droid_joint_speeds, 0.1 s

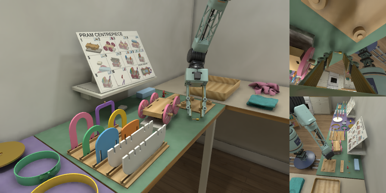R joints 26 59 97 24 60 14, 648 -170 39, -32 56 -77, -87 -50 0, 48. Torso joints 192. Base. Camera 302 731 462, 57 -75 -34, -80 -61 0

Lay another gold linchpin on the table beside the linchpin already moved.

[0.09, -0.07, -0.12, -0.10, 0.19, 0.04, 0.83, 0.000, 0.000, 0.000, 0.00]
